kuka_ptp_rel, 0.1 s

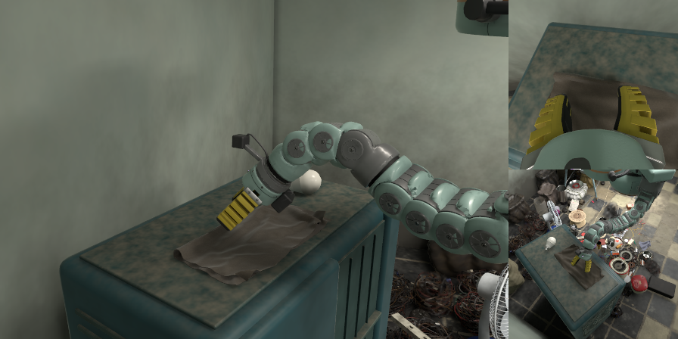R joints 49 20 14 15 31 -27 162, 543 -513 69, 49 -48 -72, -70 -72 1, 62. Torso joints 604. Camera 867 180 427, -44 -83 -34, -88 47 0

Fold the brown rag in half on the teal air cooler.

PTP_REL {A1 1.07, A2 -0.51, A3 -0.25, A4 1.26, A5 1.87, A6 -1.00, A7 1.19}
GRIP(61.0)
